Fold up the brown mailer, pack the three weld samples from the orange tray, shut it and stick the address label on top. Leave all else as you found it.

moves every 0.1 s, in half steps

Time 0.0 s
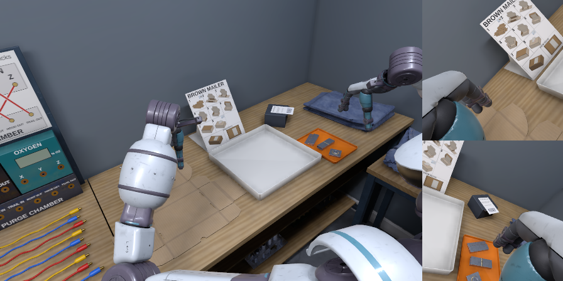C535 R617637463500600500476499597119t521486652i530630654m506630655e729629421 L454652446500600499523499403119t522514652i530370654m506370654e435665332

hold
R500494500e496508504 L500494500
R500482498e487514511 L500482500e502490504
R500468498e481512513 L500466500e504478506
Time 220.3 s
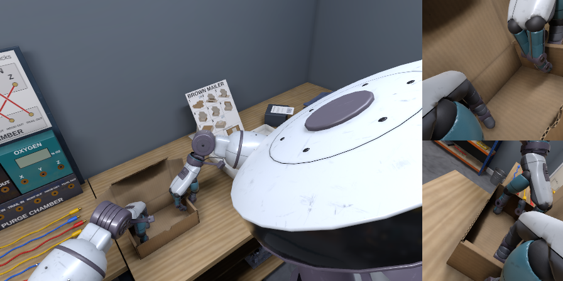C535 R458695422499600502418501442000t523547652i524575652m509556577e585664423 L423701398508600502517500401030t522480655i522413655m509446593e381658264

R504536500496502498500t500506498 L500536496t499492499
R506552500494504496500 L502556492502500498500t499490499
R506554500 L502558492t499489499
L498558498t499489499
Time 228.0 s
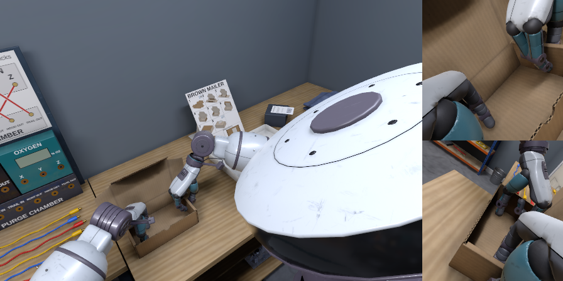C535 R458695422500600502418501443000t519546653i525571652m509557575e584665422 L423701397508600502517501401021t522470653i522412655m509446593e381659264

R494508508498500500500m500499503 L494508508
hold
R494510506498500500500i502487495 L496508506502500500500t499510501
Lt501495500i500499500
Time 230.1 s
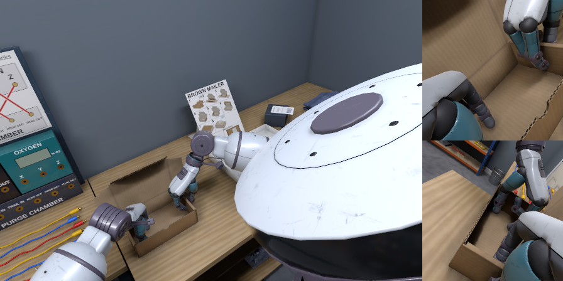C535 R457695422500600501417500444000t519546653i525571653m509557576e584665422 L423701396509600502516500401023t520473654i522413655m509446593e381659263

R499522510 L500552506t507485498
R498514508i500501500 L500550504
R496508508t501500500i500501500 Lt507484497i500505499
R496502508t501498500i500503500m500499502 Li501505499
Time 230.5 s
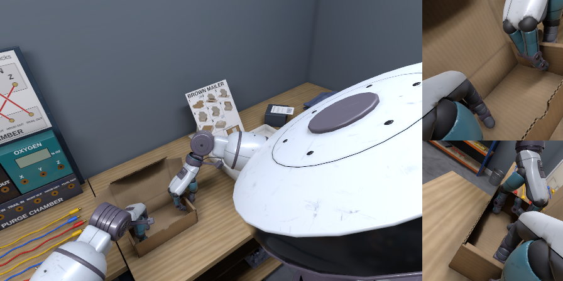C535 R457695422500600500417500444001t519544653i525573653m509557576e583666422 L423701396509600501516500401023t520473654i522413655m509446593e381659263

R494498508t501493500i499507501m500499503 Lt508483497i501505499
R494494504t501487500i498513502m500498509 Lt508482497i501506500
R494494502t501488500i498513502m500497510 Lt508481497
R494496504m500497507 Lt508481497
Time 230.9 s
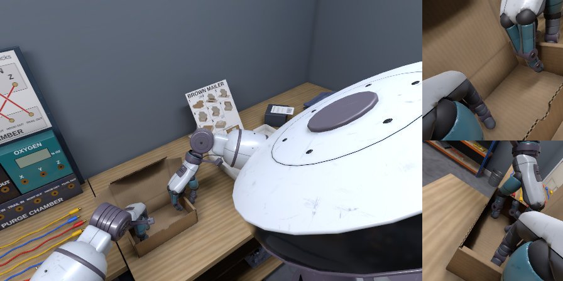C535 R457692423500600499417499444018t520532653i523586655m509554586e583665423 L423701397508600503516501401012t525463652i523416655m509446593e381659263

R494500504t501497500i499503500m500499505 Lt505486497
Ri500499500m500499504 Lt502495499i500501500
R498504502m500500503 Lt499501500
Rm500500503 Lt497506501i499497501
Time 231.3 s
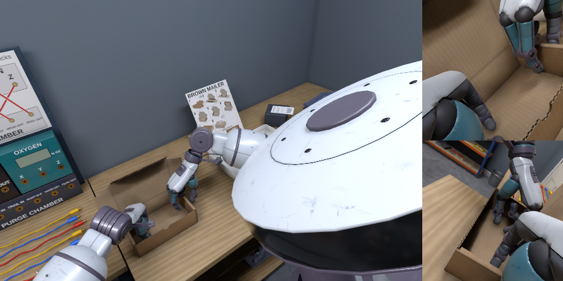C535 R456692423500600499417499444019t521530653i522587655m509553590e583664423 L423701397508599506517505402002t528454650i523419654m509446593e382660261

Rm500501502 Lt496509502
Lt495512503i499496502
R498508502m500501501 Lt494515504i499495502
Lt494517504i499494502
Lt493520504i499493502
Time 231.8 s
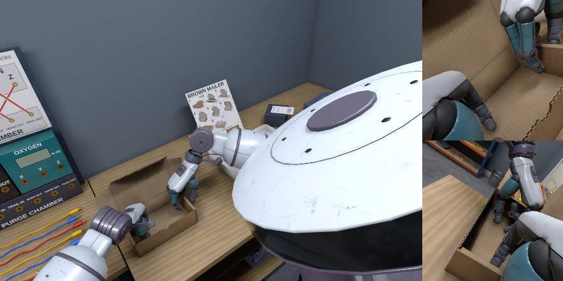C535 R456692422500600499417499444020t521530653i523586655m509554592e583665423 L423701397508599506517505402004t526456650i523419654m509446593e382660261

Lt492522504
Lt492525504i499492502
Lt491527503i498491502
Lt491529503i498490502
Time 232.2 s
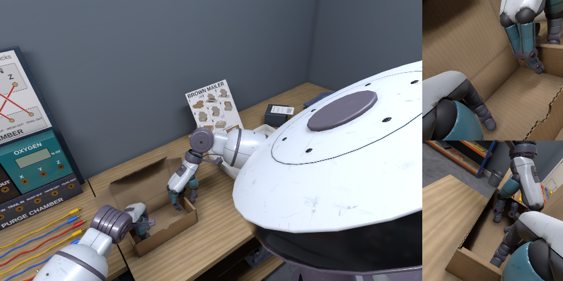C535 R457692422500600499417499444020t521530653i523586655m509554593e583665423 L423701397508600505517504402007t523459651i523418654m509446593e382660262

Lt492530503i498490502
Rt500499500i499501500 L500546494
R496486504500504500500t500496500i499504500 L500536496t493532502i498487501
R496464506500508500500t500493500i499506500 L498520498t494537501i498483500
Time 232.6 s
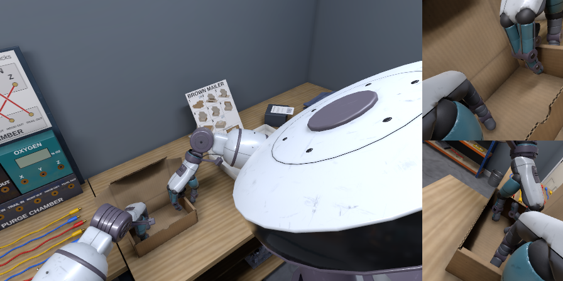C535 R457691422500600499417499445022t521529653i522588655m509554593e583664423 L424701398509600504517502401014t521465652i523416655m509446593e382660263

R498442508500514498500 L496492500t494539499i497480499
R505434510500520498500e511468515 L494458500t496533498e488476509
R519444511498526498500e531472510 L498418500t501503499i500503499e483462511
R537466514496532498500 L500398496t505481501i501509500e483456515
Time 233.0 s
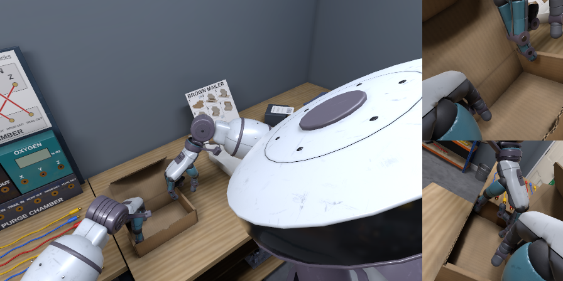C535 R457678425501600499410500457030t521523653i522592655m509554593e585659426 L422692398509600502517501401060t516502652i520398654m509446593e379655265

R547484515494534498500 L493408486t505476501i501509500
R547486517494534500500 L479424477t504483500
R543488518494536500500 L455452456t502492500
R543488516494536498500 L436474436
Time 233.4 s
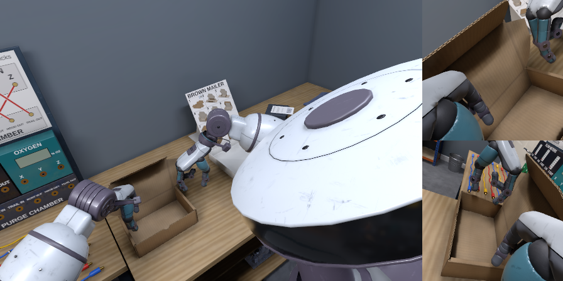C535 R466675428500600495403499478030t521523653i522592655m509554593e598657425 L420677394508600503517501401033t521479653i522407654m509446593e376647261

R541486516496534498500 L424488428
R541488516496534498500 L420490432t500499500e491452406
R535494522498534498500 L416488441e493450414
R530500526498536498500 L415486451500500500500e498454424
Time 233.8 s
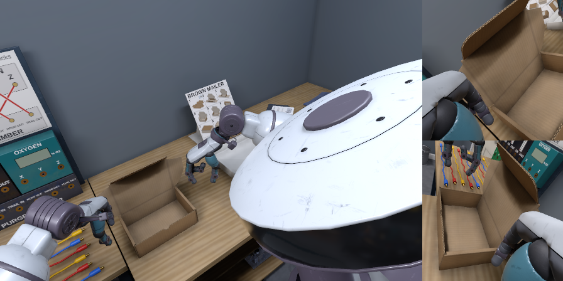C535 R476671432499600491400500506030t521523653i522592655m509554593e609654423 L402673378508600503517501401031t521477653i522407654m509446593e374638241

R526504527500536500500 L421482490512496501500
R526504527500534500500 L430476536524490503500
R521504521500528500500 L437476562530488502500
R515502519500520500500 L438472572534488504500
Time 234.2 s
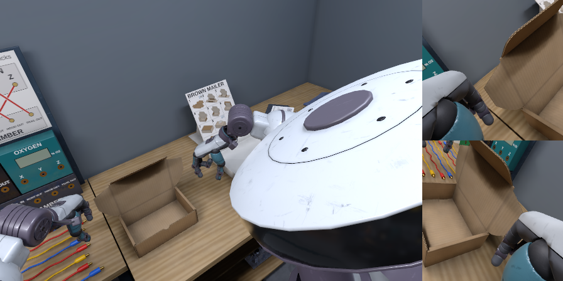C535 R481671437497600491405500530030t521523653i522592655m509554593e615653421 L386667383507598517522515404031t521477653i522407654m509446593e375636236

R507502510502512500500 L436472572534488506500
R502502502 L436472570534486506500
L447478557530488504500e503522518
L464486542524492503500
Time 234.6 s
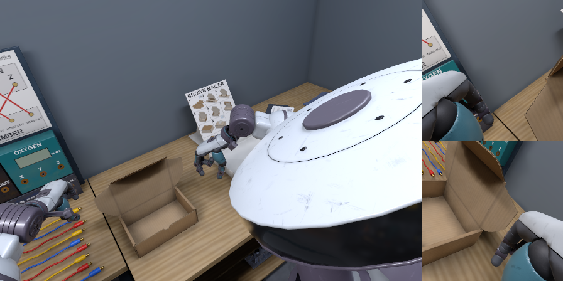C535 R481672438496600492406499535030t521523653i522592655m509554593e616653421 L373661397501592539529537412031t521477653i522407654m509446593e375640240

L481492525
L495498510506498502500
hold
hold
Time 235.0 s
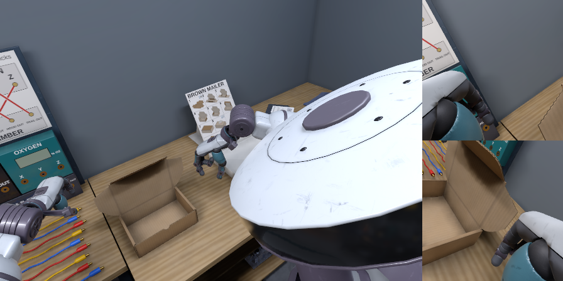C535 R481672438496600492406499535030t521523653i522592655m509554593e616653421 L371660401499590544530542414031t521477653i522407654m509446593e376642241

hold
hold
R500500500
R502498498
hold
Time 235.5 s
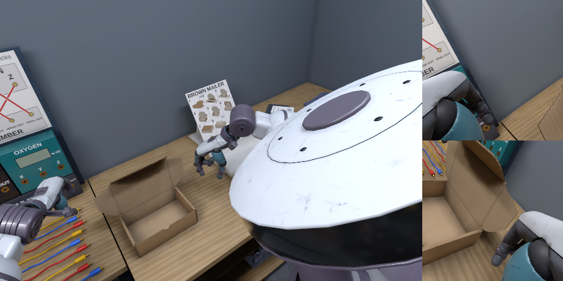C535 R482671438496600492406499535030t521523653i522592655m509554593e616653421 L371660401499590544530543415031t521477653i522407654m509446593e376642241

R502498498
hold
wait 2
Rt501498500i500504500
Rt500489502i499514502
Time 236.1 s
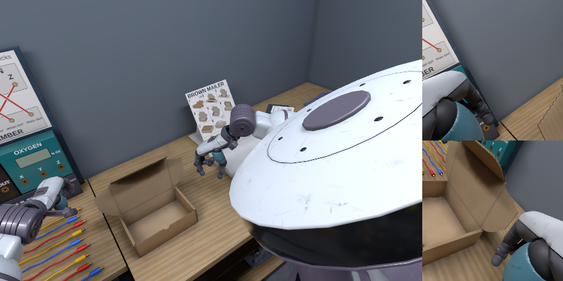C535 R482671438496600492406499535030t521523653i522593655m509554593e617653421 L371660401499590544530543415031t521477653i522407654m509446593e376642241

Rt500476501i499526500
Rt501474500i501526499
Rt501475497i501522496
hold
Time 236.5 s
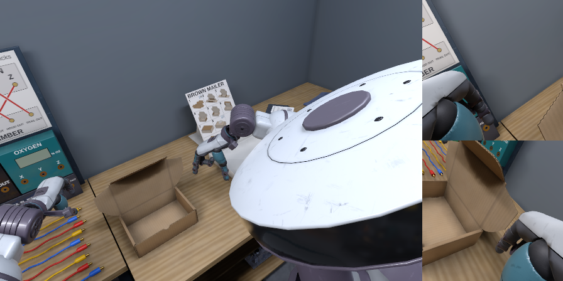C535 R482671438496600492406499535075t522494654i522625654m509554593e617653421 L371660401499590544530543415031t521477653i522407654m509446593e376642241

hold
hold
hold
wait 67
B494500500
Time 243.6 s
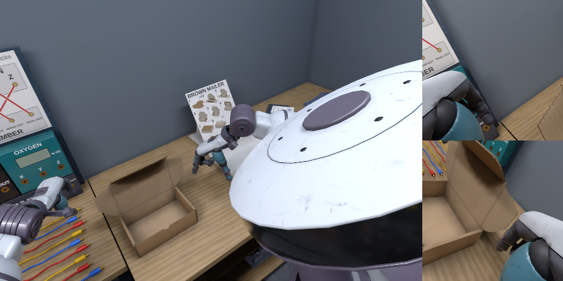C535 R482671438496600492406499535082t522487652i522625654m509554593e617653421 L371660401499590544530543415031t521477653i522407654m509446593e376642241

B481500500
B465500500
R505492490500500500500 B452499500
R507490490 B445499500
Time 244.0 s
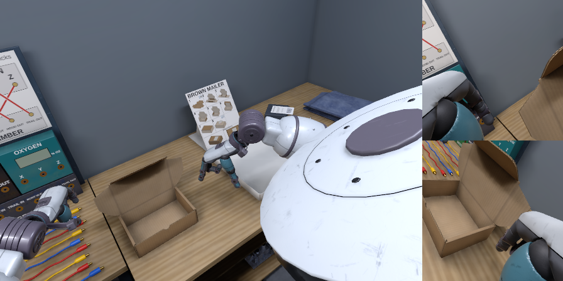C535 R490671425497600491406500535082t522487652i522625654m509554593e623653411 L379661388500590544530542414031t521477653i522407654m509446593e383642231

B445500500
B452500500
B466500501
B483500501
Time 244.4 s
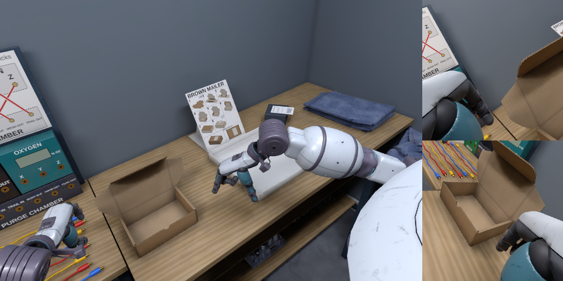C535 R501670409496600492406499535082t522487652i522625654m509554593e635653394 L390659372499589545530543415031t521477653i522407654m509446593e394642214

hold
R494508508
hold
hold
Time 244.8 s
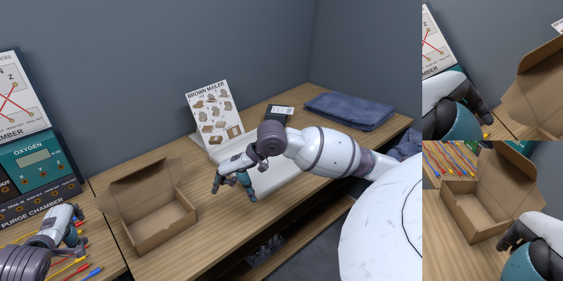C535 R500672411497600491406500535082t522487652i522625654m509554593e635653394 L389661373499590544530542415031t521477653i522407654m509446593e395642213

hold
hold
hold
hold
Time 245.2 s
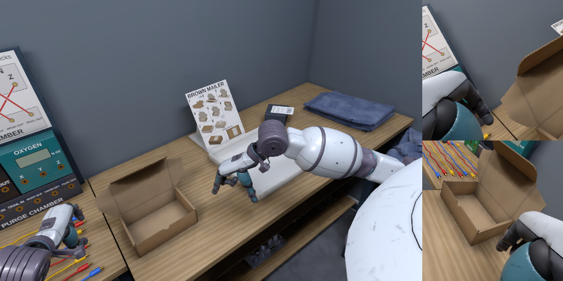C535 R501671410497600491406500535082t522487652i522625654m509554593e635653394 L390660373499590544530543415031t521477653i522407654m509446593e395642213

hold
hold
hold
hold
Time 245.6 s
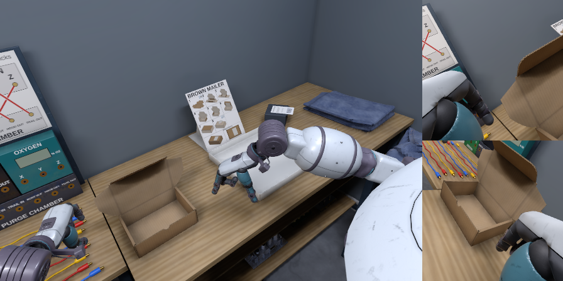C535 R501671410497600491406500535082t522487652i522625654m509554593e635653394 L390660373499590544530543415031t521477653i522407654m509446593e395642213

hold
hold
hold
hold
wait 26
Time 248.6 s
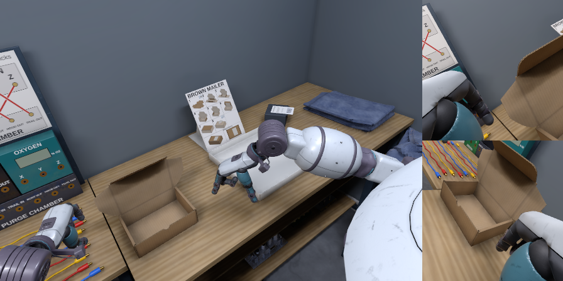C535 R501671410497600491406500535082t522487652i522625654m509554593e635653393 L390660373499590544530543415031t521477653i522407654m509446593e395642213

R519488513t500506501i500497500
R540474526t500510501i500493500
R562458541t499512501i499491500
R575452548t500511500i500492499
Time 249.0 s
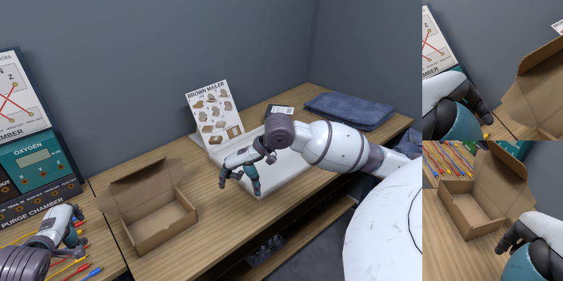C535 R508666415497600492406500535068t522497653i521617655m509554593e641649393 L389660373499590545530543415031t521477653i522407654m509446593e395642213

R579454552500508500500t499511500i500492499
R577466550500516498500t500511500i500491500
R573482548500526498500t500509499i500490496
R569494546500534498500t501510492i501489490
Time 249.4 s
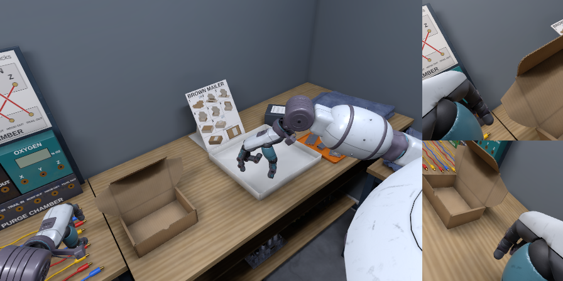C535 R524659426496600492411500545049t522510653i521605654m509554593e654641389 L390660373499590545530543415031t521477653i522407654m509446593e395642213

R567500544502538496500t502511486i501494492
R567500542502538496500t501505492i501496492
R567498542502538498500t500501495i501498494e549460477
R569500542502538498500t500503493i501496492
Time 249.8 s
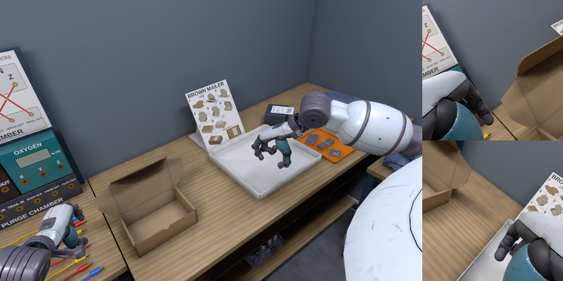C535 R538659435496600493426501568035t523519643i523596642m509554593e665634384 L390660373499590545530543415031t521477653i522407654m509446593e395642213

R569498542502538496500t498502496i500500498
R567498542502538496500t500500498
R567500542502540496500
R567502542502540498500
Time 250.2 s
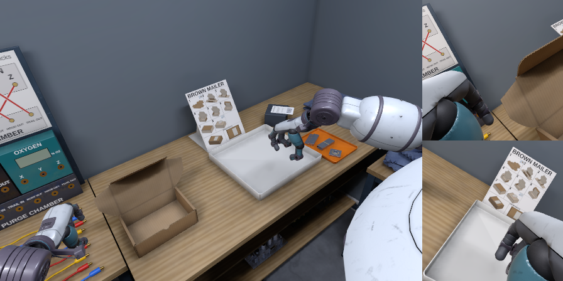C535 R552659444496600495448502586034t523521638i523596640m509554593e672627380 L390660373499590545530543415031t521477653i522407654m509446593e395642213

R567500544502538496500
R567500544502538496500
R567500544502538496500
R567500542502538496500
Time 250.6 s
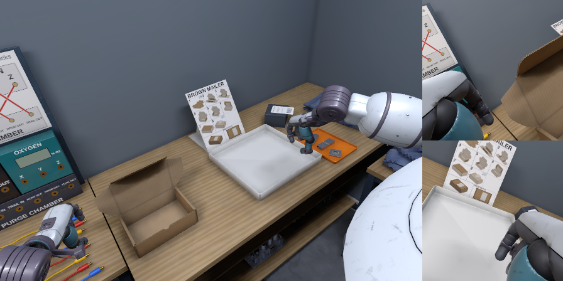C535 R564659453496600496471502596034t523520638i523596640m509554593e677623377 L390660373499590545530543415031t521477653i522407654m509446593e395642213

R567500542502538496500
R567500542502540496500
R567500542502538496500
R565500542502538496500
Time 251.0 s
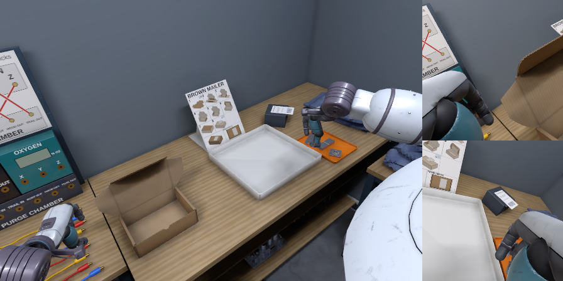C535 R580659463497600498503502600034t523520638i523596640m509554593e678621376 L390660373499590544530543415031t521477653i522407654m509446593e395642213

R565502542502538496500e498496502
R567502544502540496500
R567500544502540496500
R565504542502538496500
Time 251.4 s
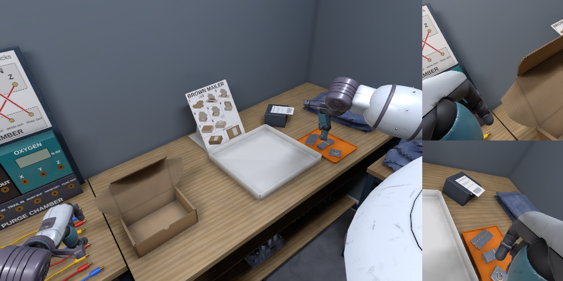C535 R594659473498600499531501595034t523520638i523596640m509554593e678621377 L390660373499590544530543415031t521477653i522407654m509446593e395642213

R565514542502532496500
R565528542500524496500
R562554541500514496500
R562574539
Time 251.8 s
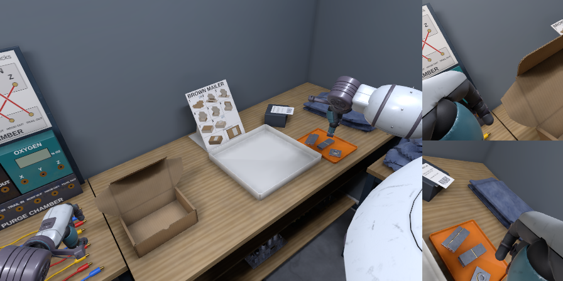C535 R607665482499600499548501588034t523520638i523596640m509554593e677622377 L390660373499590544530543415031t521477653i522407654m509446593e395642213

R562586539
R560582539
R548568531
R531548520
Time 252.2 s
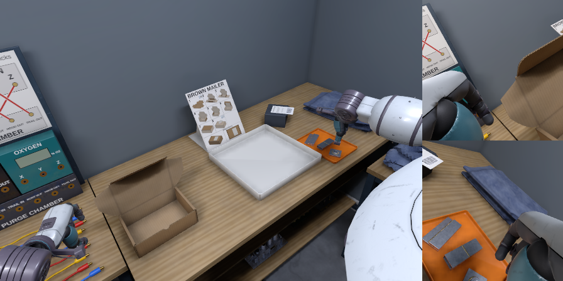C535 R619681490500600499548501588034t523520638i523596640m509554593e678624375 L390660373499590544530543415031t521477653i522407654m509446593e395642213

R515526509
hold
hold
hold
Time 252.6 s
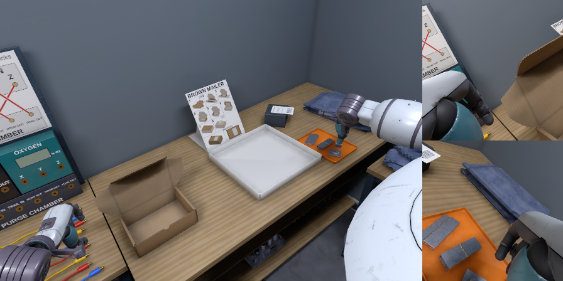C535 R621684491500600500548500588034t523520638i523596640m509554593e679624375 L390660373499590544530543415031t521477653i522407654m509446593e395642213

hold
hold
R500500502
R498498502
hold
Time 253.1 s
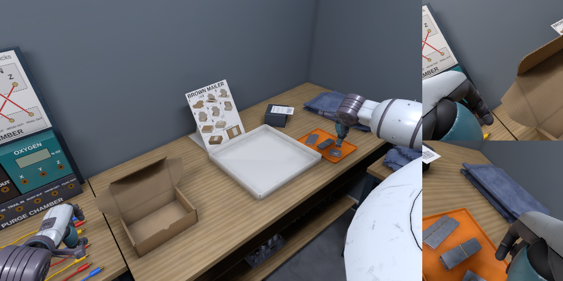C535 R621684491500600500548500588034t523520638i523596640m509554593e678624375 L390660373499590544530543415031t521477653i522407654m509446593e395642213

hold
hold
R500516500
R498534502e496506502
R496556504
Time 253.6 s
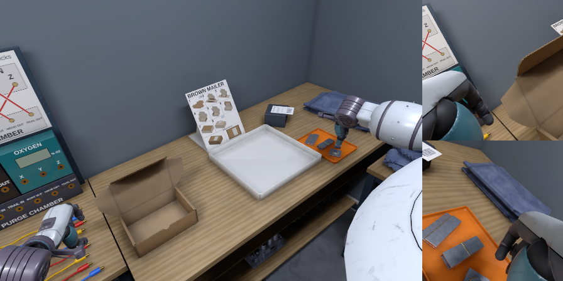C535 R621688491500600500548500588034t523520638i523596640m509554593e678625375 L390660373499590544530543415031t521477653i522407654m509446593e395642213

R496564506
R498564502
R498550500
R500536500
